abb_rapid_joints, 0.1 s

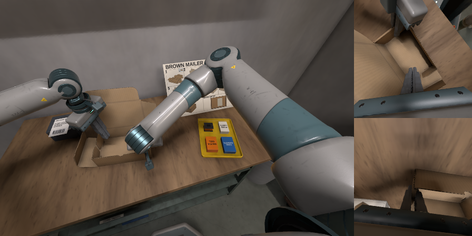R joints 92 7 -117 121 51 -84 127, 532 19 892, 51 -4 -86, 7 100 0, 8. L joints 81 43 -79 114 -95 92 -50, 559 190 982, 3 -7 -100, -87 49 -6, 2. Torso joints 739. Base. Head -14 46. Camera 134 -18 1465, 67 -17 -72, -24 -97 0
T_ROB_R: MoveAbsJ [92.5,6.8,-116.7,120.5,51.2,-83.5,127.1], vmax, fine, tool0;
T_ROB_R: g_MoveTo 8.3;
T_ROB_L: MoveAbsJ [80.8,43.2,-79.5,114.0,-94.9,92.2,-49.8], vmax, fine, tool0;
T_ROB_L: g_MoveTo 1.8;
Set_torso [738.8];
Set_base [0.0,0.0,0.0];
Set_head [-13.9,46.0];

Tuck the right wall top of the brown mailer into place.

T_ROB_R: MoveAbsJ [92.3,6.9,-116.9,120.6,50.7,-83.5,127.3], vmax, fine, tool0;
T_ROB_R: g_MoveTo 0.0;
T_ROB_L: MoveAbsJ [80.7,40.8,-79.2,114.1,-94.7,91.1,-59.9], vmax, fine, tool0;
T_ROB_L: g_MoveTo 0.0;
Set_head [-14.0,45.9];
